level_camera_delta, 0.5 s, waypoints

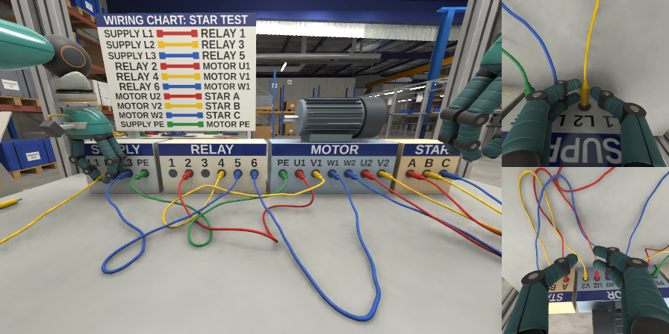R 311 35 242, 0 97 23, -100 0 1, 22, tips 0 -20 146, 12 19 147, -12 19 147. L -343 124 396, 0 99 10, -100 0 3, 14, tips 0 16 145, 12 -15 147, -12 -15 147. Base. Head 0 15. Camera 183, 0 26 97, 100 0 0

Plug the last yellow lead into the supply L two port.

R500500500500500500501t500499500i500500500m500500500 L499501497503501500501t500501500i500500500m500500500 B500500500
